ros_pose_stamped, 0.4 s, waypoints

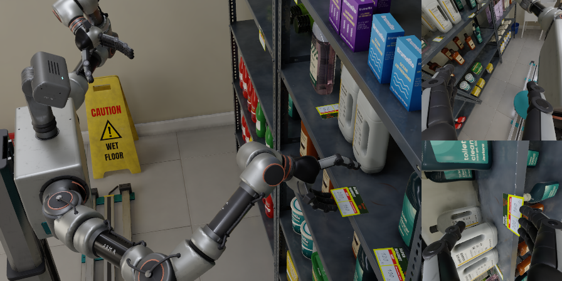R 731 -478 1372, 87 -9 -48, -47 5 -88, 98, tips 0 -59 145, 23 58 147, 0 57 147, -23 57 146. L 266 193 1437, 41 -72 -56, -91 -30 -28, 126, tips 0 76 145, 23 -74 147, 0 -74 147, -23 -74 147. Base. Camera 219 -1418 2306, 17 78 -60, 96 -26 -6
right_pose: {position: {x: 0.7306, y: -0.4784, z: 1.3725}, orientation: {x: -0.574, y: 0.639, z: -0.381, w: 0.343}}
right_gripper: {position: 0.0983}
right_thumb: {thumb_x: 0.0000, thumb_y: -0.0588, thumb_z: 0.1445}
right_index: {index_x: 0.0230, index_y: 0.0576, index_z: 0.1466}
right_middle: {middle_x: 0.0000, middle_y: 0.0572, middle_z: 0.1465}
right_ring: {ring_x: -0.0230, ring_y: 0.0575, ring_z: 0.1464}
left_pose: {position: {x: 0.2661, y: 0.1928, z: 1.4370}, orientation: {x: 0.675, y: -0.569, z: 0.441, w: 0.164}}
left_gripper: {position: 0.1261}
left_thumb: {thumb_x: 0.0000, thumb_y: 0.0758, thumb_z: 0.1449}
left_index: {index_x: 0.0230, index_y: -0.0741, index_z: 0.1465}
left_middle: {middle_x: 0.0000, middle_y: -0.0741, middle_z: 0.1465}
left_ring: {ring_x: -0.0230, ring_y: -0.0741, ring_z: 0.1465}
base: {forward: 0.0000, left: 0.0000, turn_left: 0.000}

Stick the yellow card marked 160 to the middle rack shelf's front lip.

right_pose: {position: {x: 0.7104, y: -0.4758, z: 1.3712}, orientation: {x: -0.566, y: 0.625, z: -0.399, w: 0.360}}
right_gripper: {position: 0.0990}
right_thumb: {thumb_x: 0.0000, thumb_y: -0.0590, thumb_z: 0.1445}
right_index: {index_x: 0.0230, index_y: 0.0580, index_z: 0.1466}
right_middle: {middle_x: 0.0000, middle_y: 0.0573, middle_z: 0.1464}
right_ring: {ring_x: -0.0230, ring_y: 0.0569, ring_z: 0.1465}
left_pose: {position: {x: 0.2663, y: 0.1934, z: 1.4368}, orientation: {x: 0.675, y: -0.569, z: 0.441, w: 0.163}}
base: {forward: 0.0000, left: -0.0002, turn_left: 0.000}
